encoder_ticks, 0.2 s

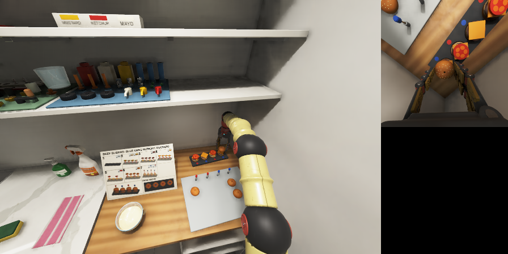R joints 7 43 15 51 0 71 29, 799 -94 92, -1 0 -100, 59 81 -1, 55. Torso joints 198. Base. Camera 71 187 807, 82 -3 -57, -4 -100 0
2128,2539,2224,2626,2049,2856,2378,55,198,0,0,2048

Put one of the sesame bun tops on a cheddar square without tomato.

2129,2558,2220,2609,2048,2850,2377,52,198,0,0,2048
